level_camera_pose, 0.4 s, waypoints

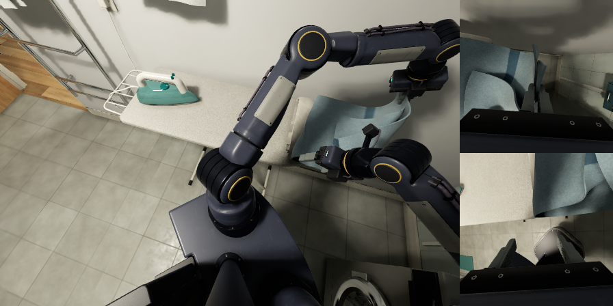R 253 518 218, -26 89 36, 88 37 -28, 75. L 572 475 430, 41 91 6, 88 -38 -29, 6. Camera 1584, 0 90 44, 100 0 0
R563629305474589536588537472075 L643619357541591506588462471006

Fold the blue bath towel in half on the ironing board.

R563629305474590536589537472075 L643631357542591505588461471000
